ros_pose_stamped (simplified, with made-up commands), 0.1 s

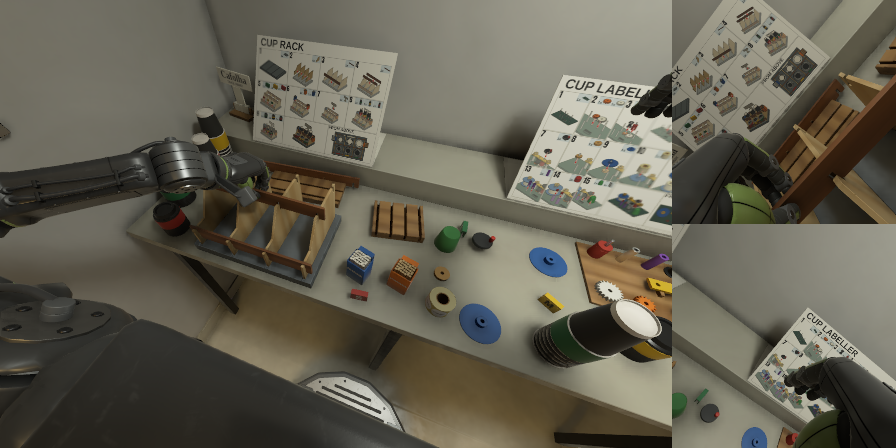R 475 -240 433, 0 0 -100, 100 0 0, 96, tips 15 -12 123, 21 106 124, 4 106 125, -13 107 122, -28 104 102. L 431 346 170, 17 12 -98, -98 15 -15, 0, tips 16 -41 122, 22 -56 125, 4 -55 124, -13 -53 122, -28 -54 109. Base. Head 20 52. Camera 93 27 600, 58 21 -79, 34 -94 0
right_pose: {position: {x: 0.4755, y: -0.2402, z: 0.4326}, orientation: {x: -0.707, y: -0.707, z: 0.001, w: 0.000}}
right_gripper: {position: 0.0960}
right_thumb: {thumb_x: 0.0150, thumb_y: -0.0119, thumb_z: 0.1231}
right_index: {index_x: 0.0211, index_y: 0.1056, index_z: 0.1242}
right_middle: {middle_x: 0.0040, middle_y: 0.1062, middle_z: 0.1253}
right_ring: {ring_x: -0.0125, ring_y: 0.1067, ring_z: 0.1216}
right_little: {little_x: -0.0281, little_y: 0.1044, little_z: 0.1022}
left_pose: {position: {x: 0.4309, y: 0.3455, z: 0.1704}, orientation: {x: -0.651, y: 0.752, z: -0.010, w: 0.104}}
left_gripper: {position: 0.0000}
left_thumb: {thumb_x: 0.0162, thumb_y: -0.0415, thumb_z: 0.1225}
left_index: {index_x: 0.0216, index_y: -0.0564, index_z: 0.1249}
left_middle: {middle_x: 0.0045, middle_y: -0.0551, middle_z: 0.1242}
left_ring: {ring_x: -0.0130, ring_y: -0.0533, ring_z: 0.1223}
left_little: {little_x: -0.0280, little_y: -0.0539, little_z: 0.1092}
base: {forward: 0.0000, left: 0.0000, turn_left: 0.000}
head: {pan: 0.351, tilt: 0.908}

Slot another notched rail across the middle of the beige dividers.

right_pose: {position: {x: 0.4753, y: -0.2402, z: 0.4327}, orientation: {x: -0.707, y: -0.707, z: 0.000, w: 0.000}}
left_pose: {position: {x: 0.4313, y: 0.3458, z: 0.1672}, orientation: {x: -0.651, y: 0.752, z: -0.010, w: 0.104}}
left_thumb: {thumb_x: 0.0173, thumb_y: -0.0709, thumb_z: 0.1064}
left_index: {index_x: 0.0191, index_y: -0.0317, index_z: 0.1113}
left_middle: {middle_x: 0.0044, middle_y: -0.0470, middle_z: 0.1202}
left_ring: {ring_x: -0.0122, ring_y: -0.0497, ring_z: 0.1212}
head: {pan: 0.349, tilt: 0.907}
